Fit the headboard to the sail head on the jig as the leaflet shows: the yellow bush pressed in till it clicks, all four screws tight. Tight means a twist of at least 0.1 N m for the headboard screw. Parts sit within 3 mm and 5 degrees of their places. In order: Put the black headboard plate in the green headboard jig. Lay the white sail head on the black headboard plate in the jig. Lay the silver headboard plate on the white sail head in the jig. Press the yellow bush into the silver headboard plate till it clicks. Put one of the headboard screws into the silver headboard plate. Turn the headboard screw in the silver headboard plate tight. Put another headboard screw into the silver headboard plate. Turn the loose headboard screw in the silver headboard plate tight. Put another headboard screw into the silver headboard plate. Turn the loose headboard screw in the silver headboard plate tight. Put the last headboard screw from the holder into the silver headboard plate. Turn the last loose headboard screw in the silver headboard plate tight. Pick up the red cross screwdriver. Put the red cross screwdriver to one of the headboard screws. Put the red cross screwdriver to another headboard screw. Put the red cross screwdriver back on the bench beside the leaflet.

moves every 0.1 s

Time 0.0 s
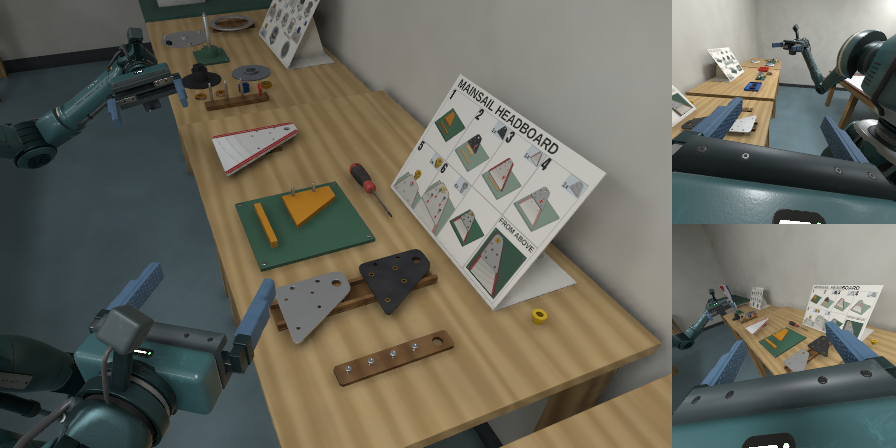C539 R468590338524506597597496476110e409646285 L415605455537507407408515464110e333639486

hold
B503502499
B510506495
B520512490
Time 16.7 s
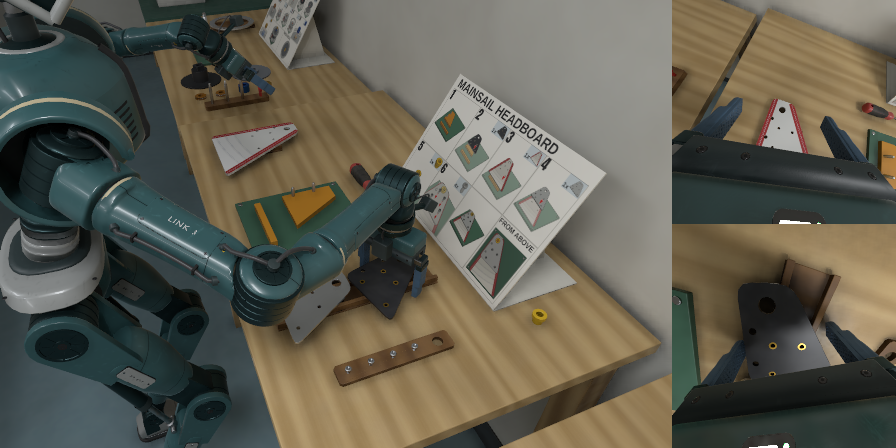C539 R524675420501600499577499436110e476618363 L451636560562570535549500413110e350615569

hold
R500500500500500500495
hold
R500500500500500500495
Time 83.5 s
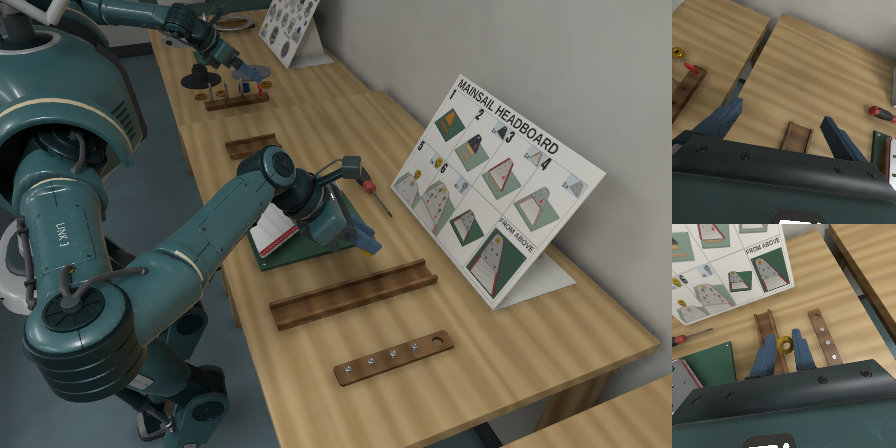C539 R513632398569571518525500403023e443592321 L443632566560571536552500415110e338592569

R497502509500498500500
R495505520500496500500
R492509531499495501500
R489511540499493501500
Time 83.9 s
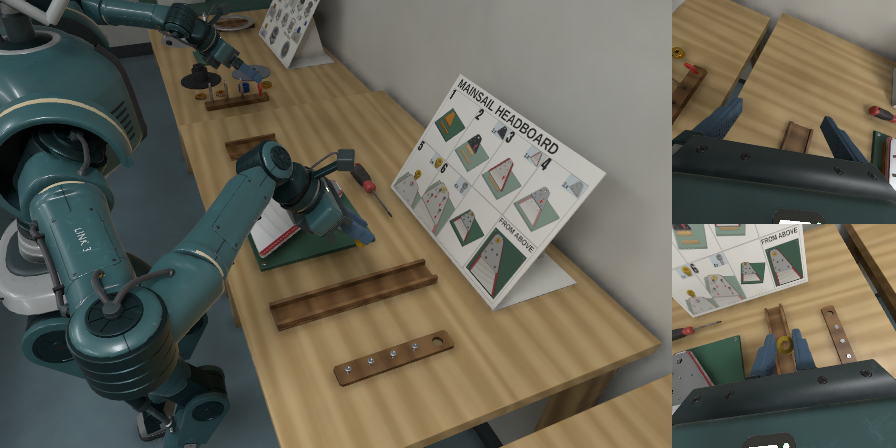C539 R510634409567571521531499405023e448597325 L443632566560571536552500415110e338592569

R486513549499491501500
R484514555500490502500
R484515558500490502500e534531541
R484515559499490502500e532528546
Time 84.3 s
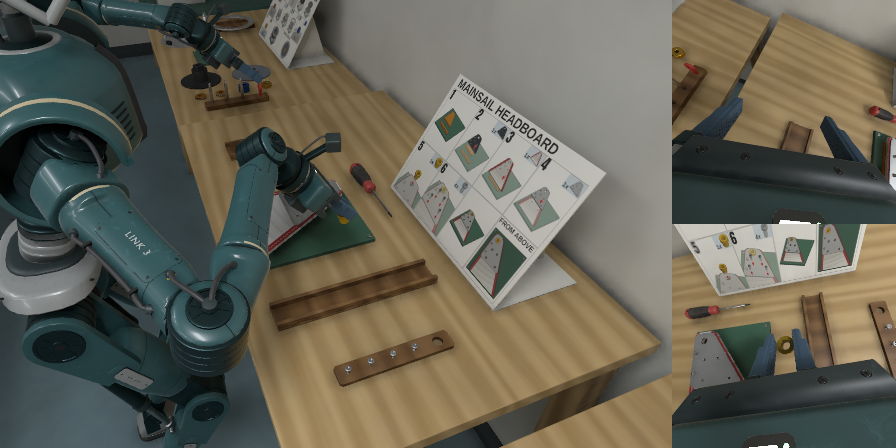C539 R503641433561573530545500411023e463611340 L443632566560571536552500415110e338592569

R483515559499490502500e528526549
R483515558499489501500e522523550
R483515558500489501500e517520550
R484515558500490502500e514517550
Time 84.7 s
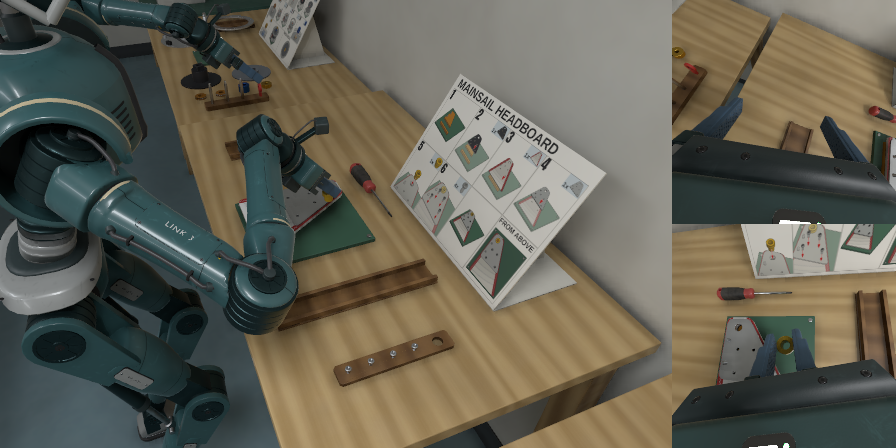C539 R496648459554575538559499419023e473622362 L443632566560571536552500415110e338592569

R485514554500490502500
R486514549500491501500
R490515540500493501500
R494515531500495501500
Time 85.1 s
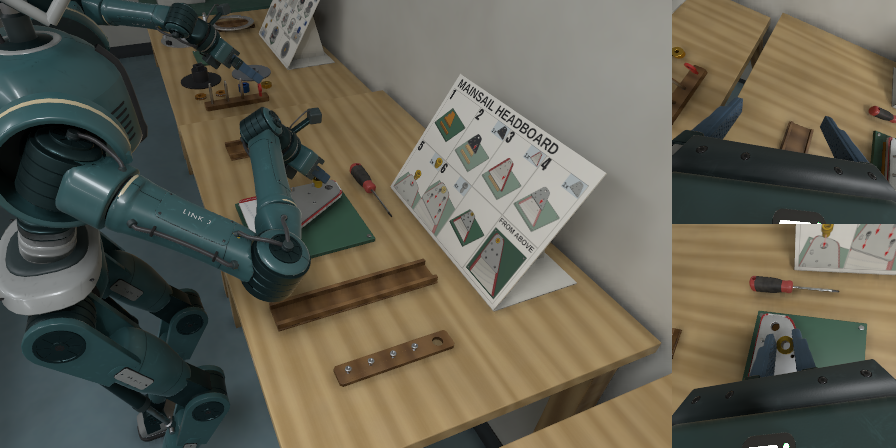C539 R490654479547576544568500427023e476627381 L443632566560571536552500415110e338592569

R499515520500497501500
R502513512
R502508505500499500500
hold
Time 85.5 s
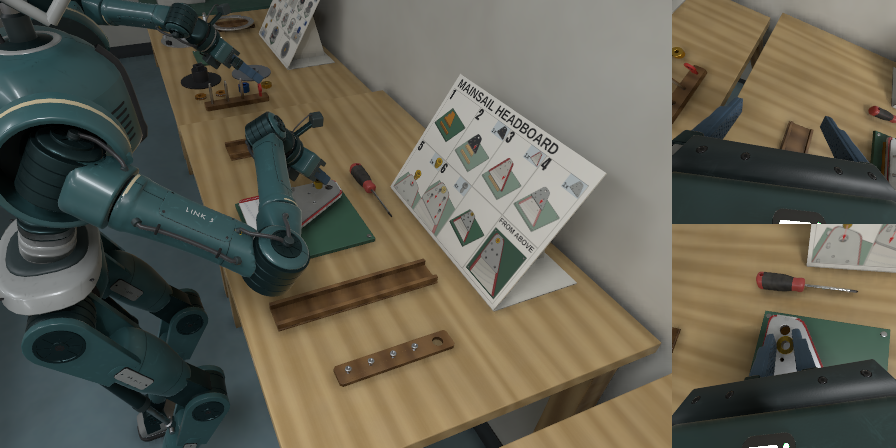C539 R491659484546577545570500428023e475629386 L443632566560571536552500415110e338592569

hold
hold
R500500500
R504501504
R510502510
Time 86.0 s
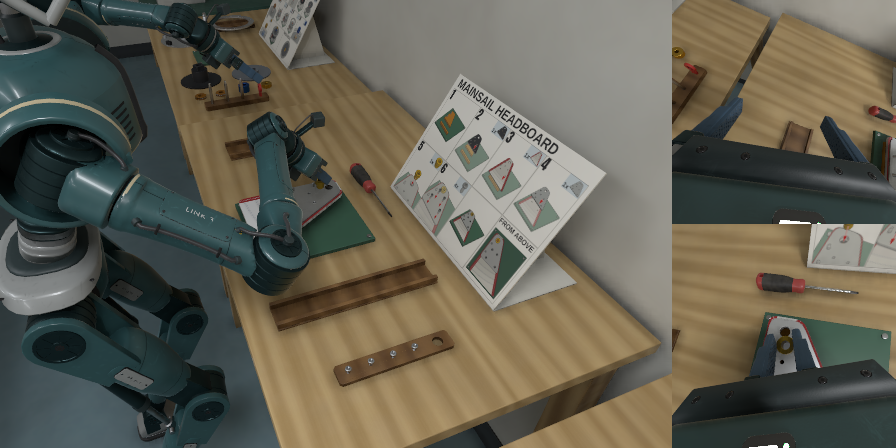C539 R492659485546577545570500428023e475629386 L443632566560571536552500415110e338592569

R513504513
R511507511
R507506507
R503503503
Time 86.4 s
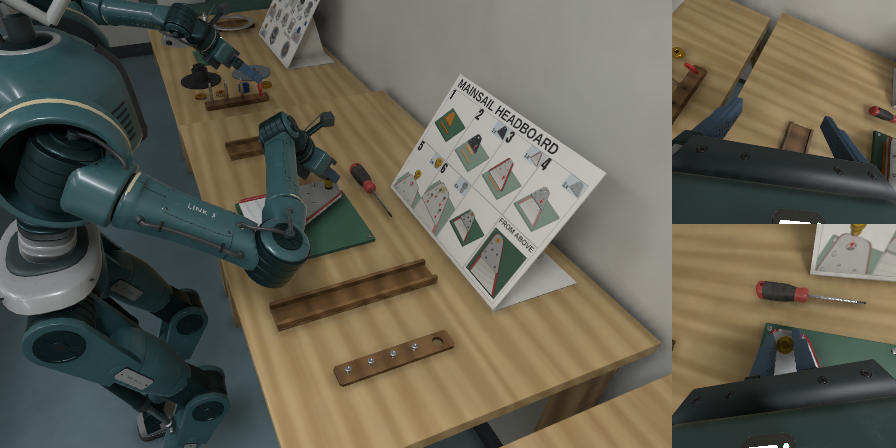C539 R496661489546577545570500428023e475630390 L443632566560571536552500415110e338592569

hold
hold
R500501499
R500503500
R500505500
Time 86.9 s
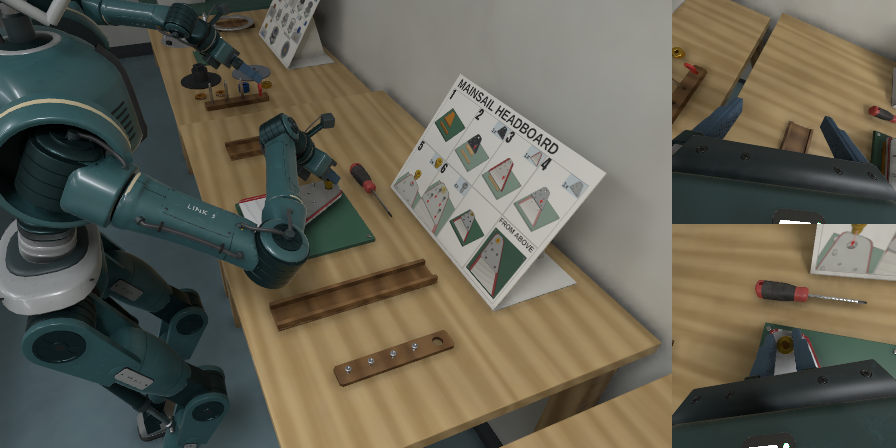C539 R496662489546577545570500428023e475630390 L443632566560571536552500415110e338592569

R500505500
R500505500
R500505500
R500505500
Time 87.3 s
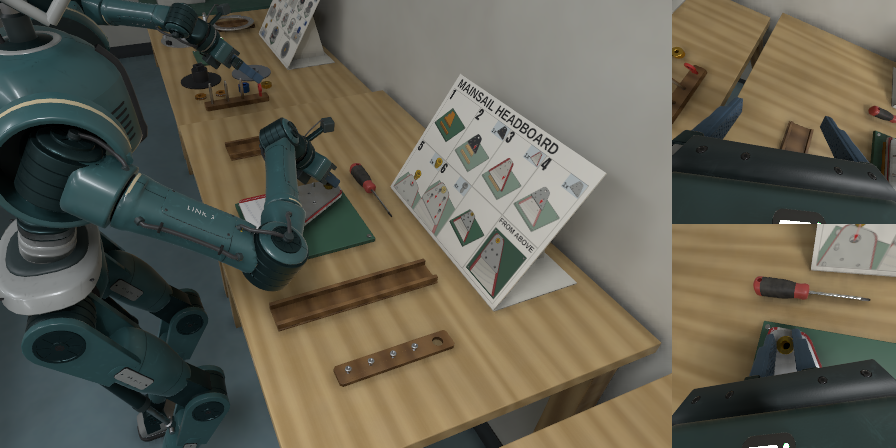C539 R496665489546577545570500428023e474631390 L443632566560571536552500415110e338592569

R500504500
R500505500
R500505500
R500507500
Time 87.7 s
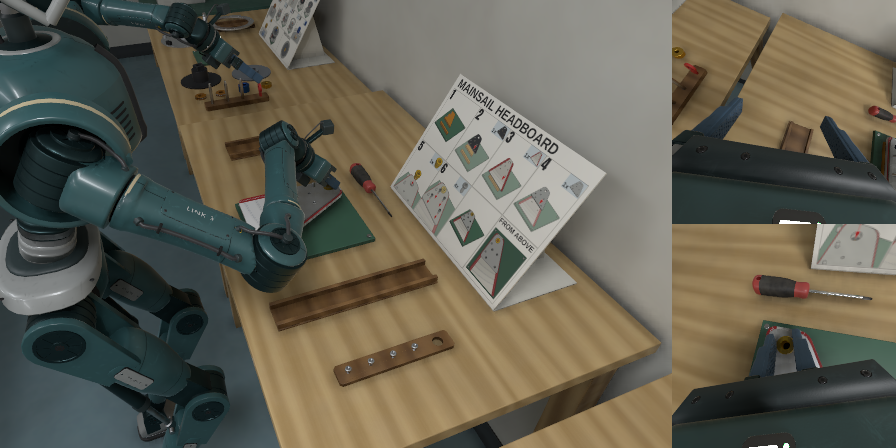C539 R496666489547576545570500428023e474632390 L443632566560571536552500415110e338592569

R500508500
R500500500500500500500
hold
hold
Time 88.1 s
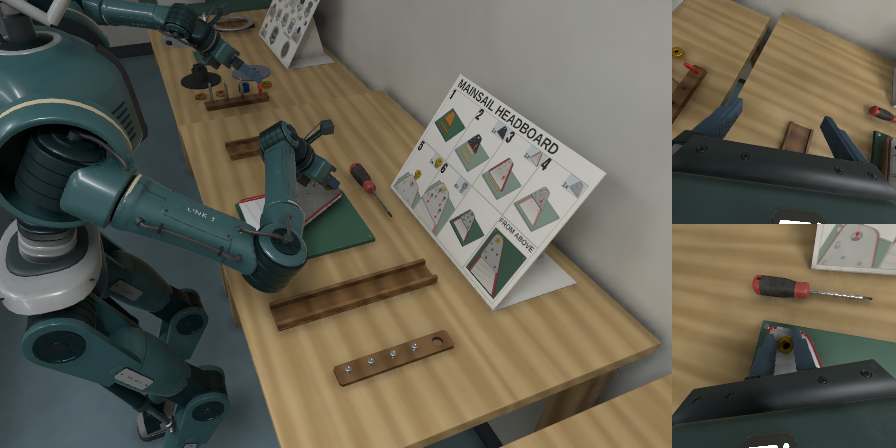C539 R496666490547576545570500428023e474632390 L443632566560571536552500415110e338592569

hold
hold
R500501500500500501500
R500501500500500501515
R500501499500500501513
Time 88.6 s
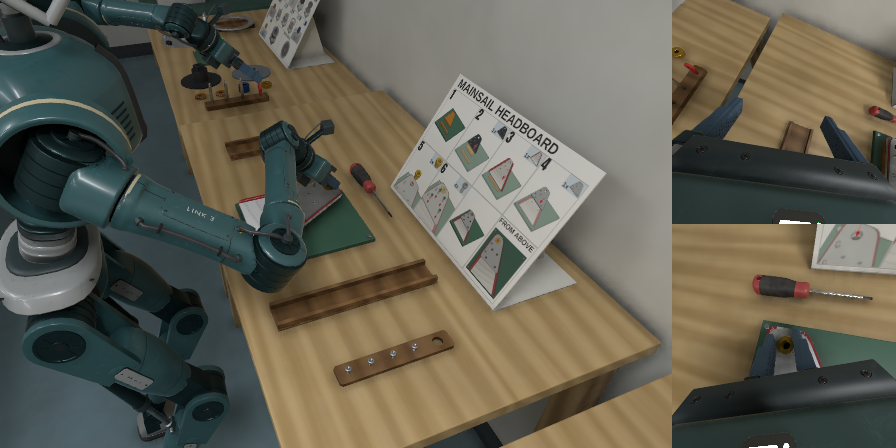C539 R496666489546576545570500428028e474632390 L443632566560571536552500415110e338592569

hold
hold
R500498500
R500490498499501500500
